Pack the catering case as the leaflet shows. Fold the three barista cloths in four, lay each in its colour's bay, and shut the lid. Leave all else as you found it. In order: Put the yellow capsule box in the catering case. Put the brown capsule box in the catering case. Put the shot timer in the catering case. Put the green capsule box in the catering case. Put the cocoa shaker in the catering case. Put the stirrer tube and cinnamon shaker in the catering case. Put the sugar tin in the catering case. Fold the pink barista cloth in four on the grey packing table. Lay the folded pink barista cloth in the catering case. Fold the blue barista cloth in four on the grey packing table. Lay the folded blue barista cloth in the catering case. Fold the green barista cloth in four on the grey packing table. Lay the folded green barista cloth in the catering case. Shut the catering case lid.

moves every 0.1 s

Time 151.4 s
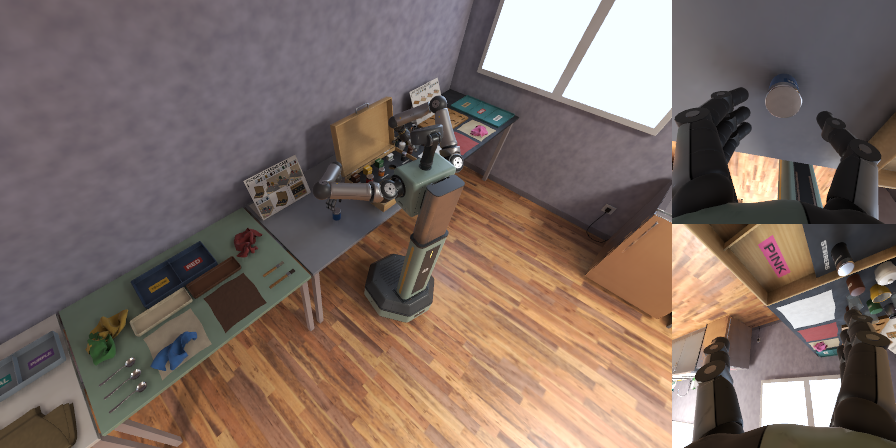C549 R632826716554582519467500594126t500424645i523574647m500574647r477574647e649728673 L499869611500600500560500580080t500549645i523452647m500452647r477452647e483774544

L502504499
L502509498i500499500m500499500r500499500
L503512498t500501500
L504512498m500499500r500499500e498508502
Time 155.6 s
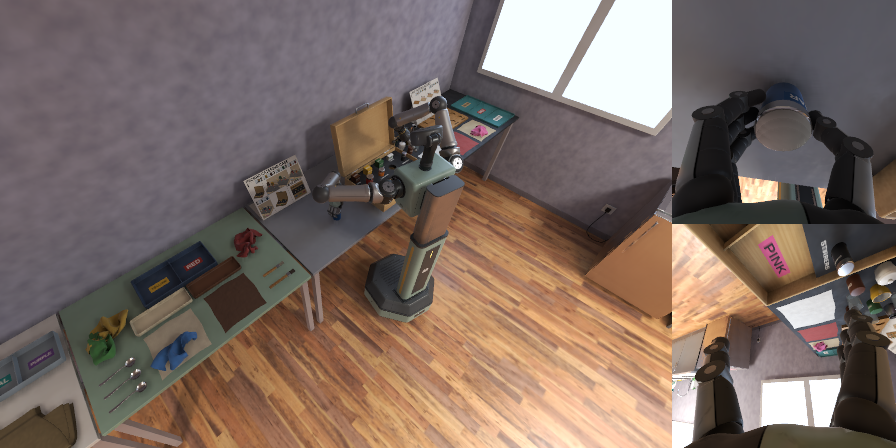C549 R632826716554582519467500594126t500424645i523574647m500574647r477574647e649729672 L500887610500600500560500580056t500537645i523472647m500463647r477470647e481783547

Li500505500r500499500
Li500505500r500499500
Li500505500
Lt500496500i500501500m500502500r500503500
Lt500488498i500504498m500506499r500507498
Lt500479495i500508497m500511498r500511497
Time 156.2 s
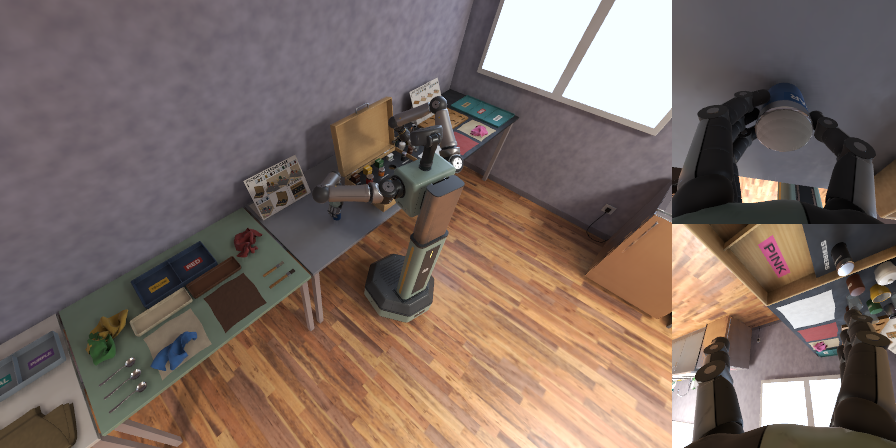C549 R632826716554582519467500594126t500424645i523574647m500574647r477574647e649729672 L500887610500600500560500580055t500537645i523476647m500464647r477471647e481783547

Lt500478495i500510497m500511498r500512497
Lt500478494i500511497m500512498r500513497
Lt500478495
L501495499m500513498
L502492499
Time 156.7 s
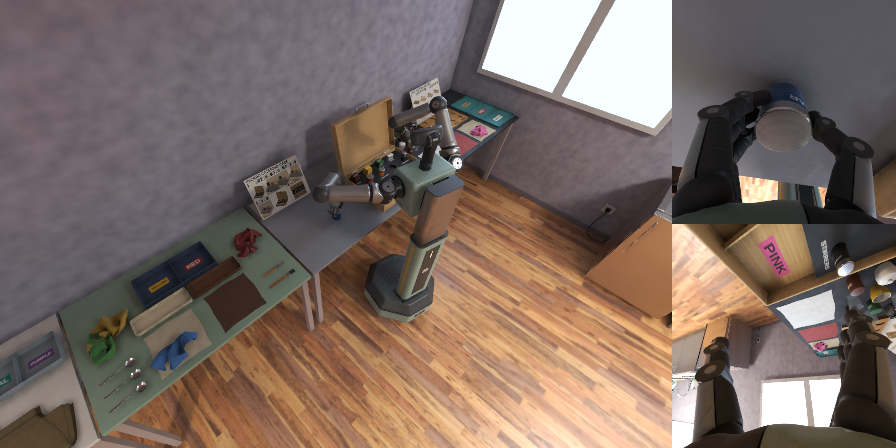C549 R632826716554582519467500594126t500424645i523574647m500574647r477574647e649728672 L500886610500600500560500580052t500535644i523477646m500465646r477472646e481783547

L502490499
L502489500
L501490500
L501493500
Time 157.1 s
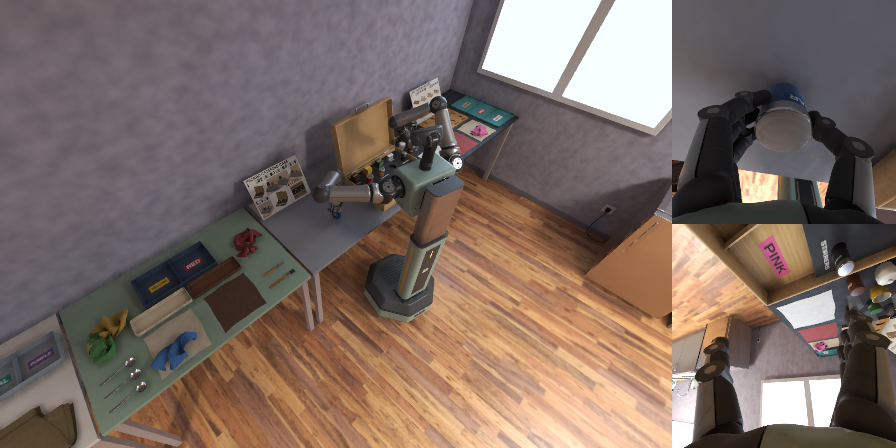C549 R632826716554582519467500594126t500424645i523574647m500574647r477574647e649728672 L500883610500600500560500580052t500535644i523477646m500465646r477472646e481782545

L502496499
hold
hold
L501498500
L501497500
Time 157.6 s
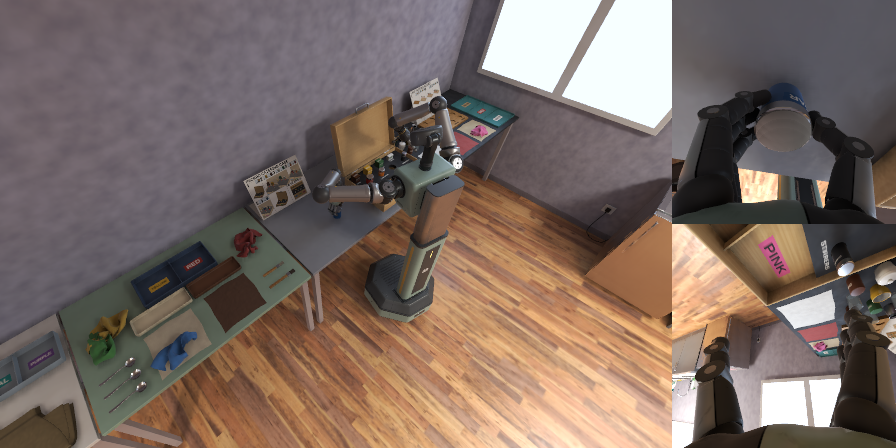C549 R632826716554582519467500594126t500424645i523574647m500574647r477574647e649728672 L500882610500600500560500580052t500535644i523477646m500465646r477472646e482782545

L501490500
L501482500
L501473501
L501467502
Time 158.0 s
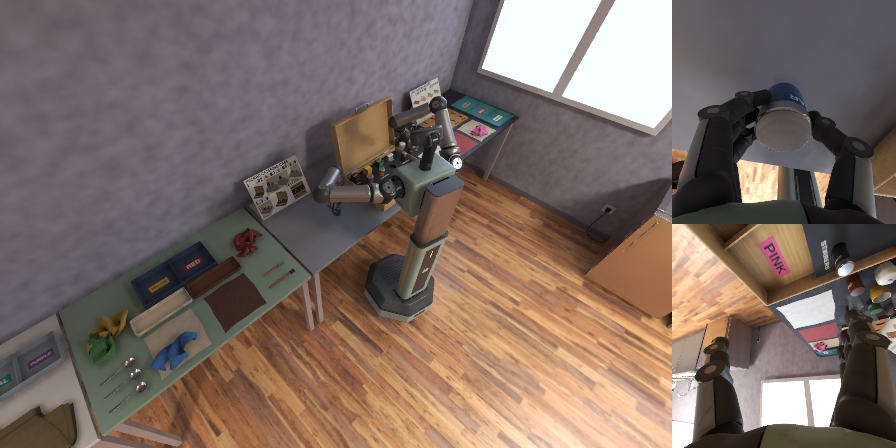C549 R632826716554582519467500594126t500424645i523574647m500574647r477574647e649728672 L500874610500600500560500580052t500535644i523477646m500465646r477472646e482781544

L505466504
L509469507
L511475512e500481516
L513483517500499500500e501477523
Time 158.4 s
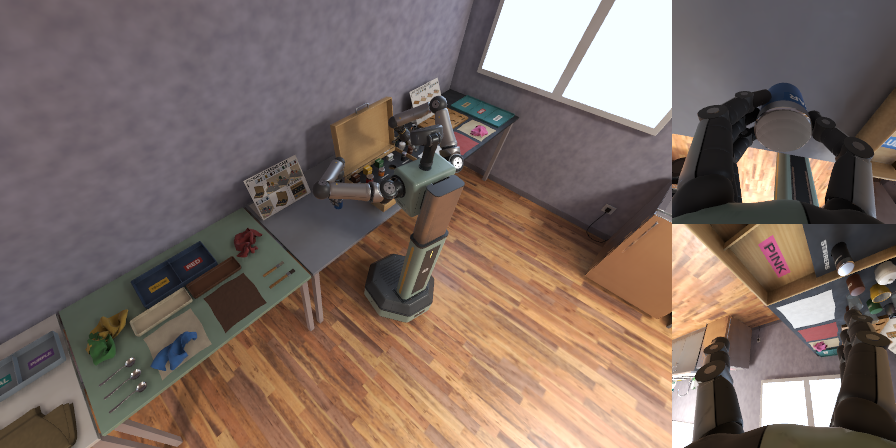C549 R632826716554582519467500594126t500424645i523574647m500574647r477574647e649728673 L503862615500600500560500580052t500535644i523477646m500465646r477472646e482775546

L515488524500498500500e502479531
L517491528500498500500e503484536
L518492531500498500500e505484538
L519494531500498500500e509480539
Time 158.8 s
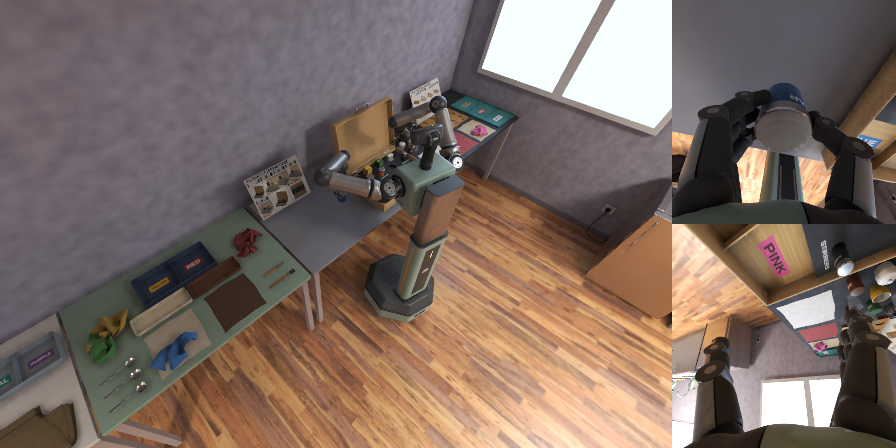C549 R632826716554582519467500594126t500424645i523574647m500574647r477574647e649728673 L510859627500600500557500582052t500535644i523477646m500465646r477472646e483767561

L518494530500498500500e510482538
L518493530501498500500e510487536
L519494530501498500500
L518497529500497500500
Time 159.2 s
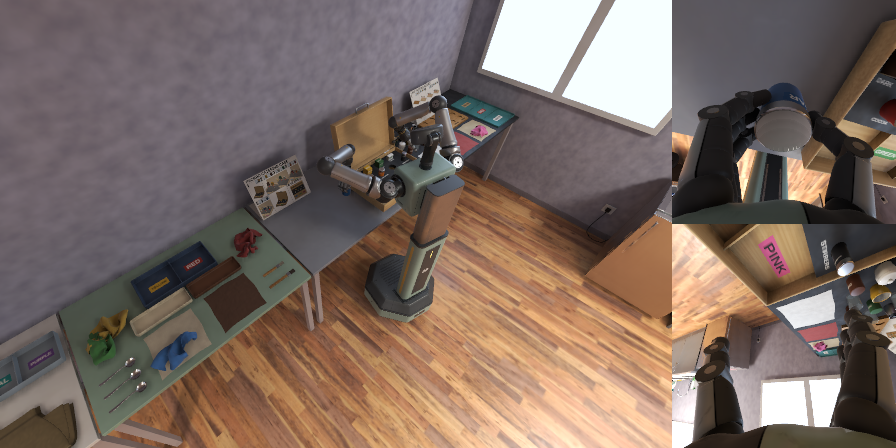C549 R632826716554582519467500594126t500424645i523574647m500574647r477574647e649728673 L517857641500600500554500584052t500535644i523477646m500465646r477472646e488761576

L518497530500497500500
L518497530500497500500
L517497530501497500500
L517499530501497500500
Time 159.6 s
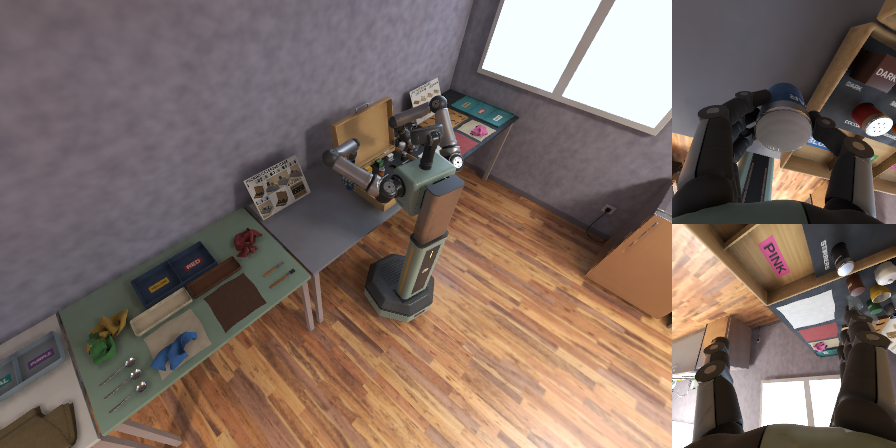C549 R632826716554582519467500594126t500424645i523574647m500574647r477574647e649728673 L524856655500600500550500586052t500535644i523477646m500465646r477472646e493760591

L517498530501497500500
L517497531500497500500e520498530
L517495532500497500500e522497530
L517494532501496500500e523499529
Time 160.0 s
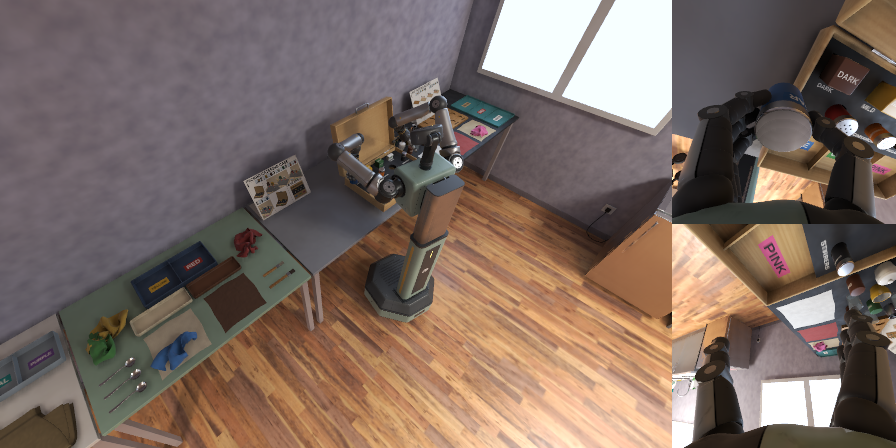C549 R632826716554582519467500594126t500424645i523574647m500574647r477574647e649728673 L531855669500600500546500589052t500535644i523477646m500465646r477472646e501759604

L517496531501496500500
L518497530500497500500
L518498531500497500500
L517499531501497500500
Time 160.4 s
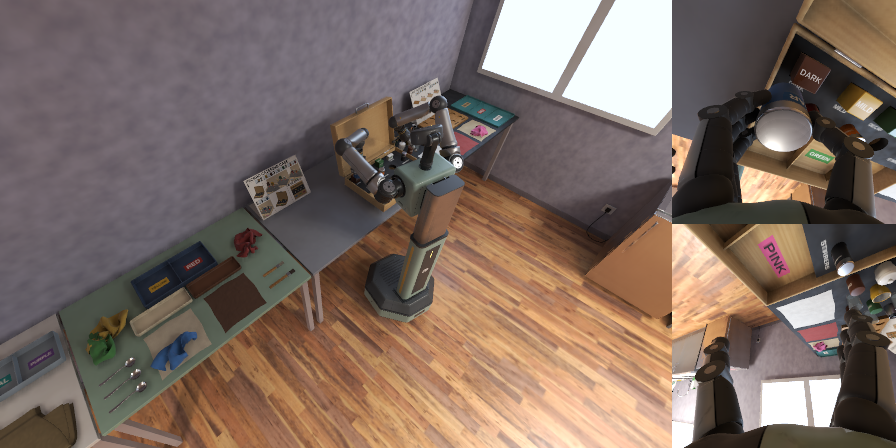C549 R632826716554582519467500594126t500424645i523574647m500574647r477574647e650728672 L538855683500600500541500591052t500535644i523477646m500465646r477472646e512760616

L515499527501497500500
L513499523501497500500
L509499516
L506499509500499500500
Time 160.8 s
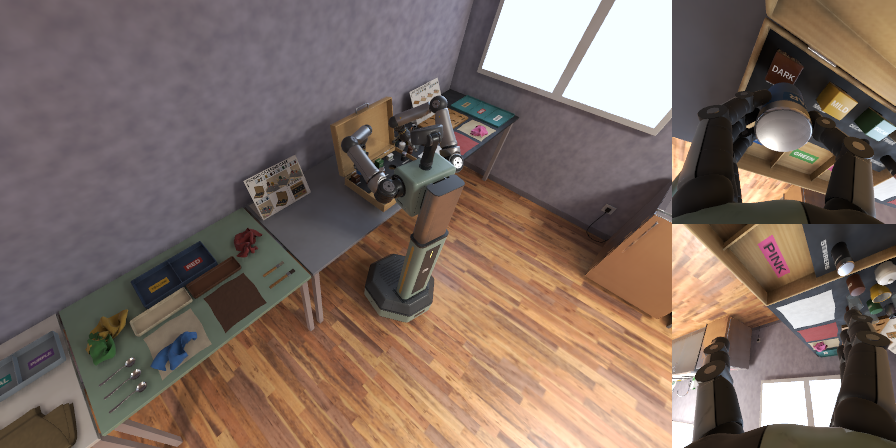C549 R632826717554582519467500594126t500424645i523574647m500574647r477574647e650728672 L543855693500600500538500592052t500535644i523477646m500465646r477472646e520762624

L503499504
hold
L500498498501500500500
hold
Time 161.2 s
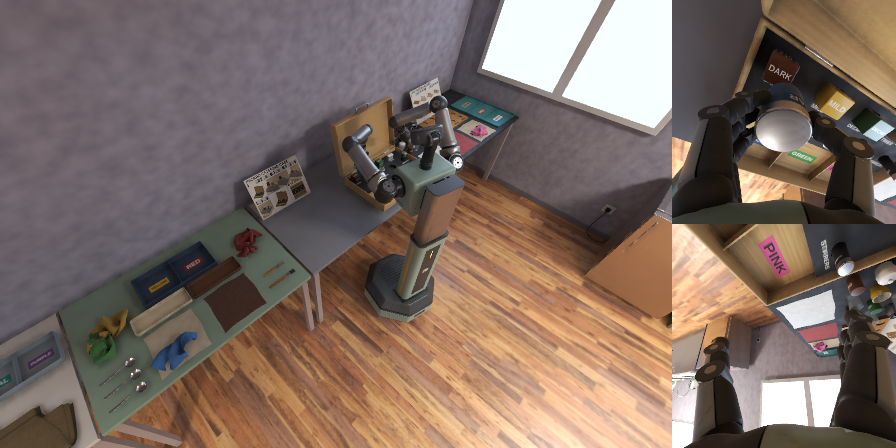C549 R632826717554582519467500594126t500424645i523574647m500574647r477574647e650728672 L544855694500600500538499593052t500535644i523477646m500465646r477472646e522762625

hold
Li500509498
hold
L500499499
L499500498
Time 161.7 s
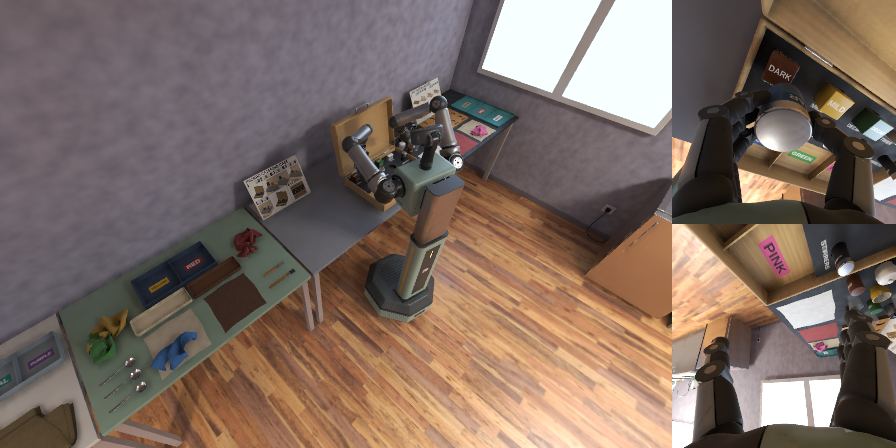C549 R632826717554582519467500594126t500424645i523574647m500574647r477574647e650728672 L543855694500600501538499593052t500535644i523477646m500465646r477472646e522762625

hold
hold
hold
B500500497
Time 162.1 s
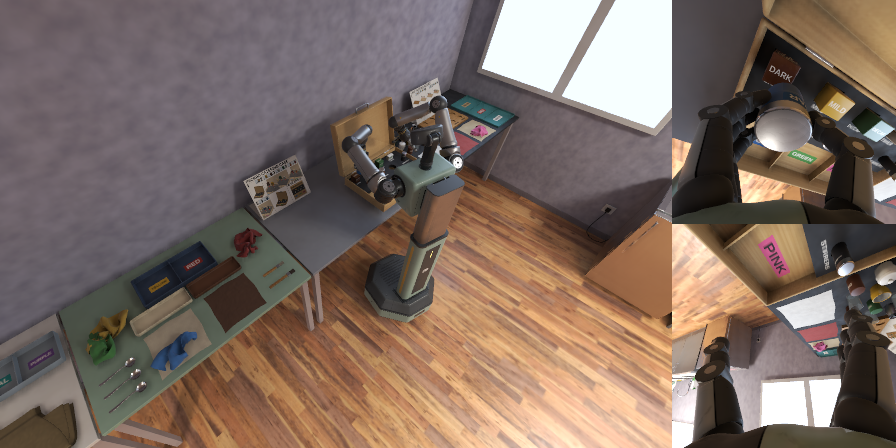C549 R632826716554582519467500594126t500424645i523574647m500574647r477574647e650728672 L543855694500600501538499593052t500535644i523477646m500465646r477472646e521762625

B500500486
B500500470
B500500456
B500500445
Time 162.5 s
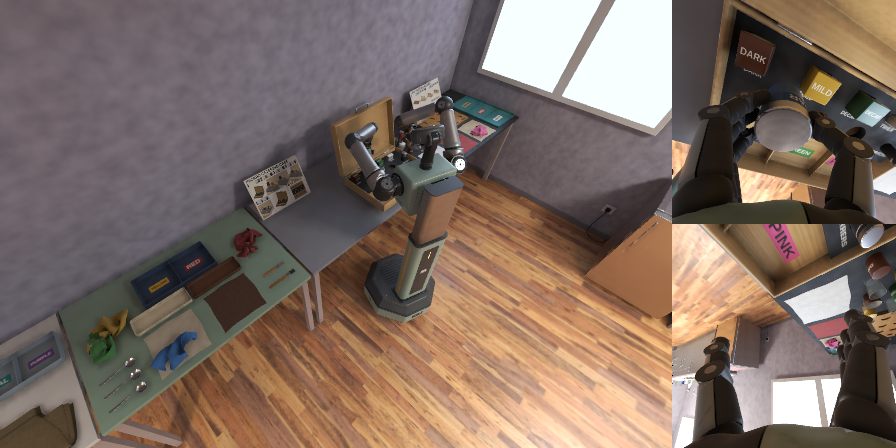C549 R647826715556582513477500597126t500424645i523574647m500574647r477574647e658728670 L556855702501600501547499588052t500535644i523477646m500465646r477472646e526762633

B500500436
L501498499 B500500430
B500500431
B500500433
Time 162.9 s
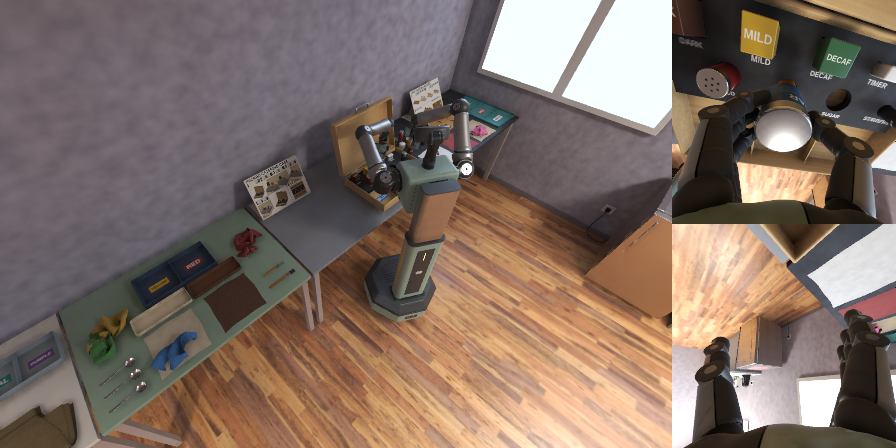C549 R677826708557582501497500600126t500424645i523574647m500574647r477574647e678728662 L586855714500600500565499576052t500535644i523477646m500465646r477472646e541762653

B500500440
B500500451
B500500463
B500500479
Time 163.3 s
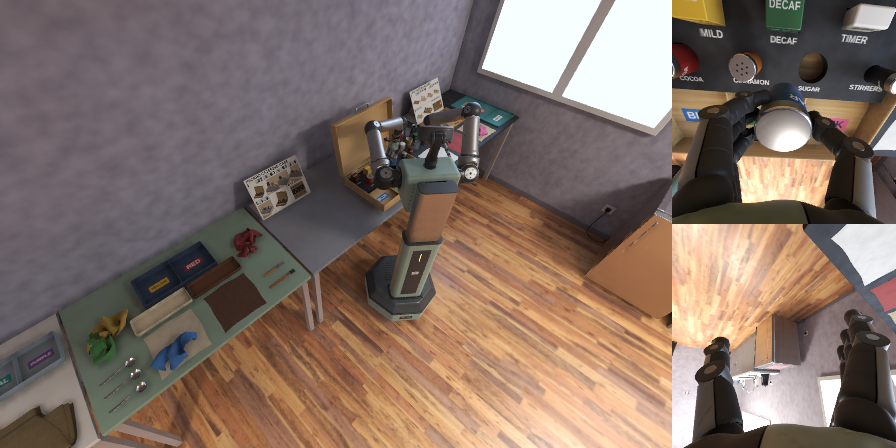C549 R696826700556582494511500599126t500424645i523574647m500574647r477574647e691728653 L606855718500600500574500567052t500535644i523477646m500465646r477472646e555762665

hold
hold
hold
hold
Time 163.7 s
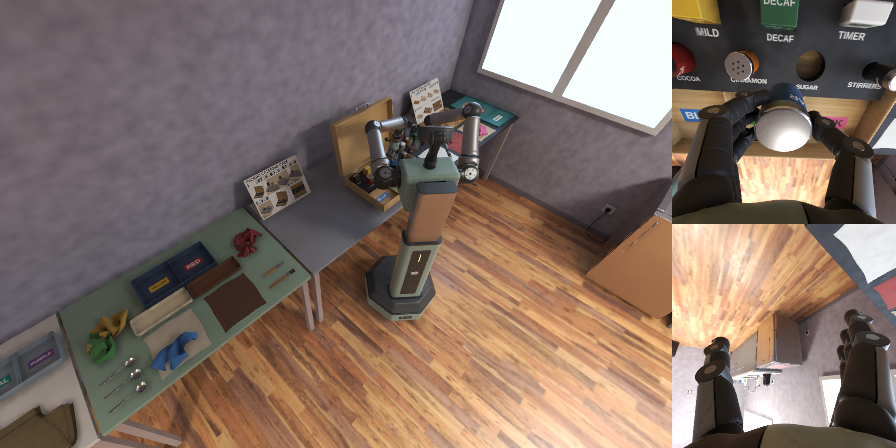C549 R696826700557582493511500599126t500424645i523574647m500574647r477574647e692728652 L606855718501600500575499567052t500535644i523477646m500465646r477472646e556762666

hold
L501500503
L502502508
L504504515
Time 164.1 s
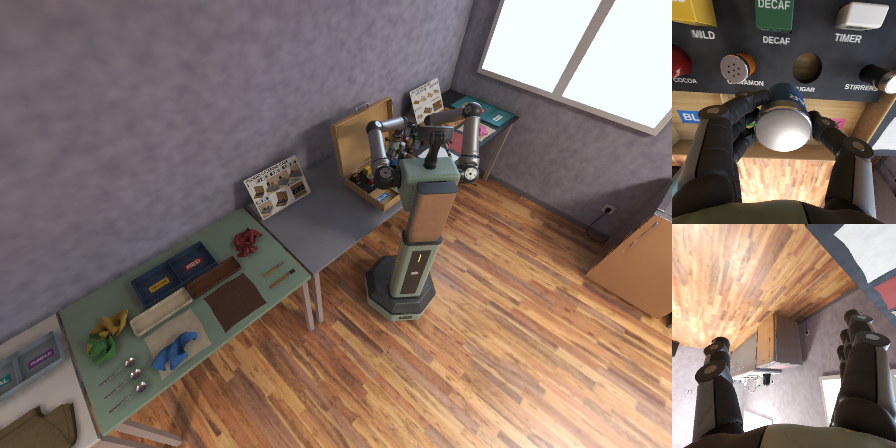C549 R696826700557582493511500599126t500424645i523574647m500574647r477574647e692728652 L607856721501600500575499567052t500535644i523477646m500465646r477472646e558763666

L505506520
L505508521
L505509519500499500500
L504512515
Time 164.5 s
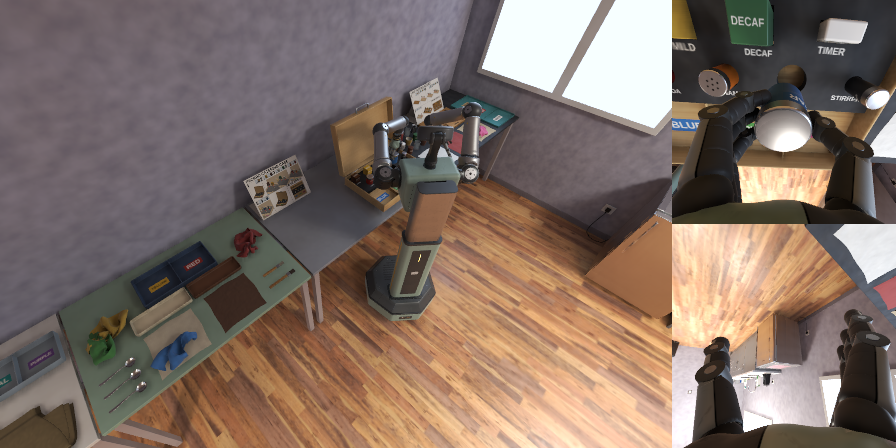C549 R696826700557582493511500599126t500424645i523574647m500574647r477574647e692728652 L609861730501600500574500567052t500535644i523477646m500465646r477472646e569768668

L503516512
L502519508
L501520505
L500519502
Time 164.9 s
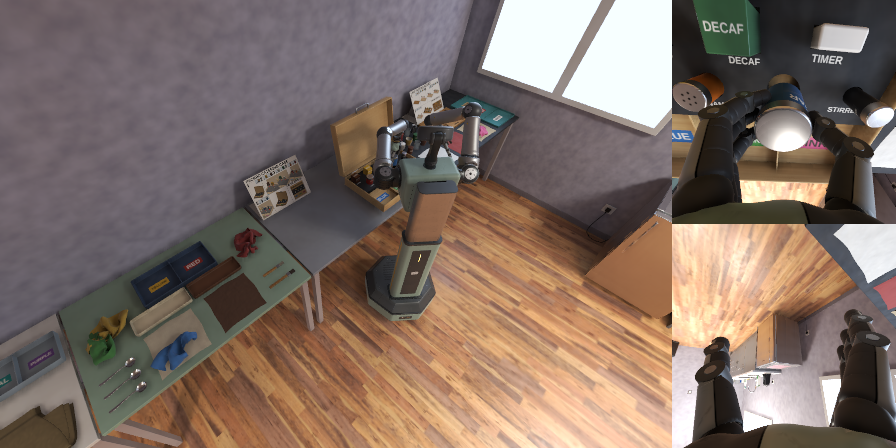C549 R696826700557582493511500599126t500424645i523574647m500574647r477574647e692728652 L610870734500600500574500567052t500535644i523477646m500465646r477472646e576775669

L500516499
L499512498
L498507499
L498502499
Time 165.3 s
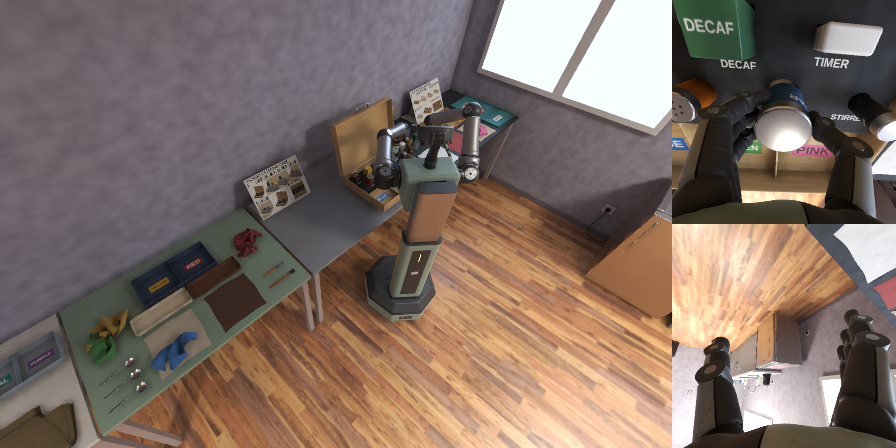C549 R696826700557582493511500599126t500424645i523574647m500574647r477574647e692728652 L610875735501600500574500567052t500535644i523477646m500465646r477472646e577779670

L499500498
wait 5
L499498497
hold
hold
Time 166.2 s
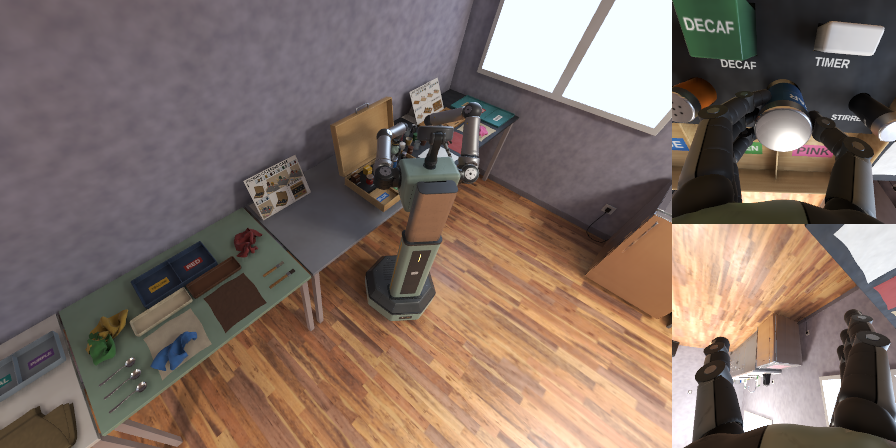C549 R696826700557582493511500599126t500424645i523574647m500574647r477574647e692728652 L610875734500600500574500567052t500535644i523477646m500465646r477472646e576779670

hold
L499500498
L499502498
L499503498
L498504498
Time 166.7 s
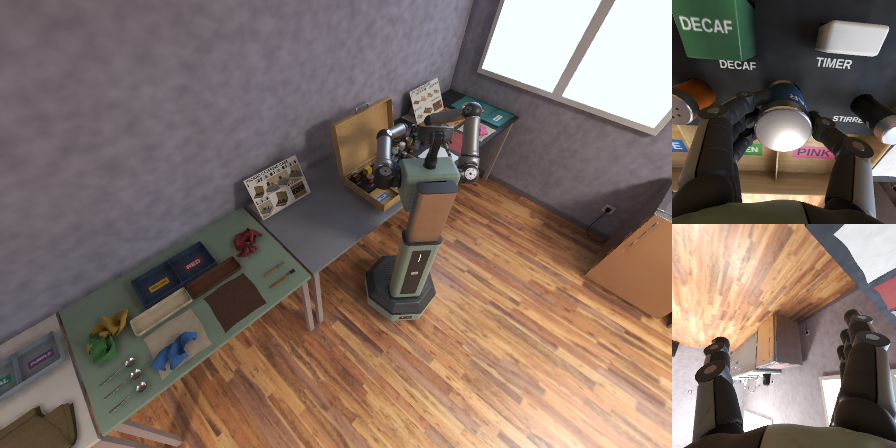C549 R696826700557582493511500599126t500424645i523574647m500574647r477574647e692728652 L610876734501600500574500567052t500535644i523477646m500465646r477472646e576780670

L498505498
L499505498
L499505499
L498505499
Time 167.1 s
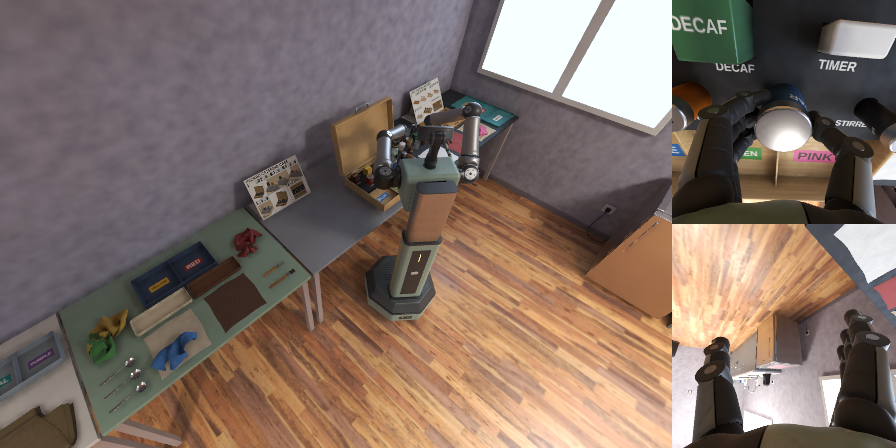C549 R696826700557582493511500599126t500424645i523574647m500574647r477574647e692728652 L609879735501600500574500567052t500535644i523477646m500465646r477472646e576782670

L498505498
L499504498
L500504498
L500504499
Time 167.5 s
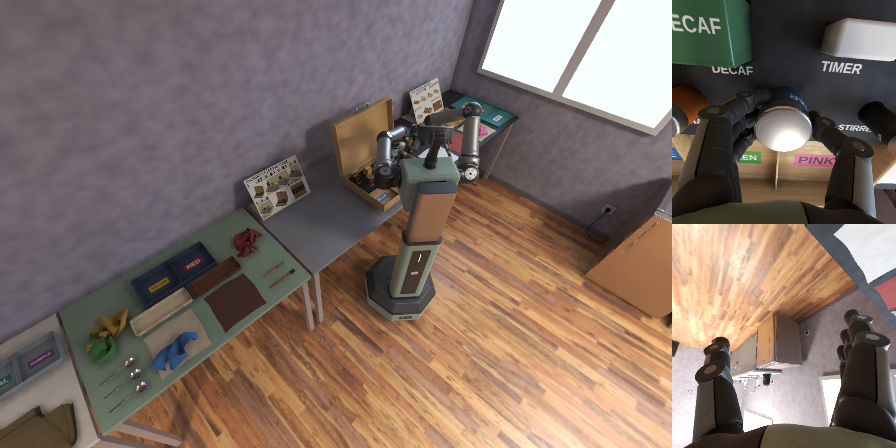C549 R696826700557582493511500599126t500424645i523574647m500574647r477574647e692728652 L609882734500600500574500567052t500535644i523477646m500465647r477472646e577784670

L500504499
L500503498
L499502497
L499501497
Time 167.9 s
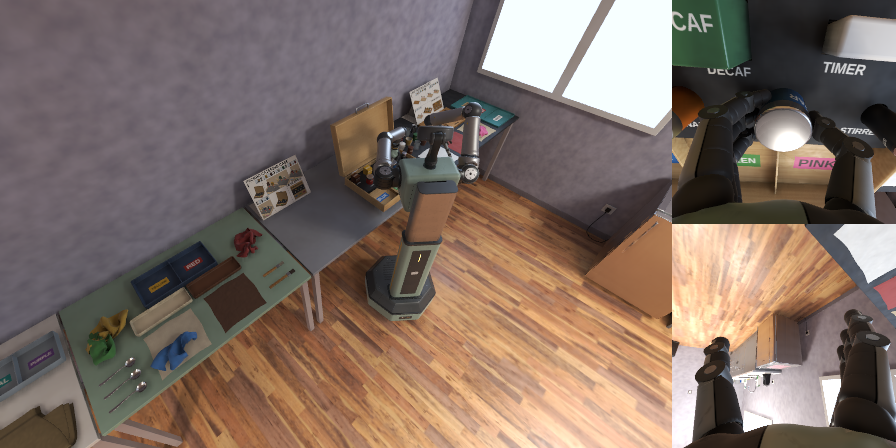C549 R696826700557582493511500599126t500424645i523574647m500574647r477574647e692728652 L609884734500600500574500567052t500535644i523477646m500465647r477472646e577785670

L499500498
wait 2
L500499498t500484496i500507498m500510498r500509498
Lt500494499i500502500m500503500r500503500
Lt500501500i500499500m500499500r500499500
hold
